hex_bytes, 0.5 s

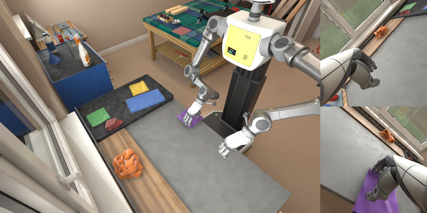R 163 1035 844, -2 100 -1, -80 -2 -60, 71, tips 11 7 134, 25 95 135, 6 94 135, -11 95 131. L 287 860 499, 0 100 0, 96 0 29, 30, tips 15 -28 135, 24 -74 136, 6 -74 135, -11 -74 132. Base. Camera 1061, -5 72 70, 100 7 0

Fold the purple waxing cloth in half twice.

7FB7F68418008008004F7800800800800800800800800800800800800800800800800800800B65800800800800800800800800800800800800800800800
